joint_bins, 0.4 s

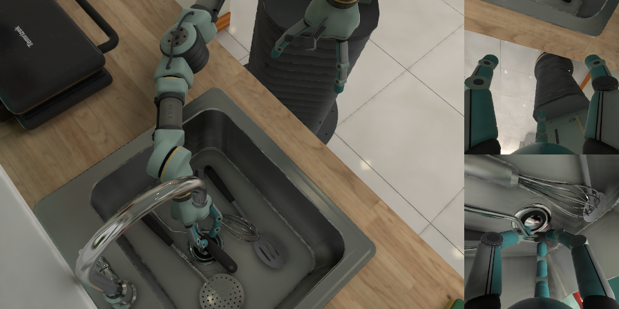R joints 78 24 -68 33 -113 77 105, 754 -256 58, 38 35 -86, 46 74 50, 25, tips 0 -29 146, 13 8 147, -15 9 147. L joints 125 0 -90 71 -101 125 -61, 449 -64 371, 0 0 -100, 0 -100 0, 142, tips 0 82 147, 71 -41 147, -71 -41 147. Torso joints 250. Camera 979 -235 974, -44 3 -90, -8 99 7

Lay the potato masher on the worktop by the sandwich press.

135 135 125 145 125 137 138 44 128 128 128 128 128 128 128 128 128 128 128 128 128 128 128 128 255 128 128 128 128 128 128 128 128 128 128
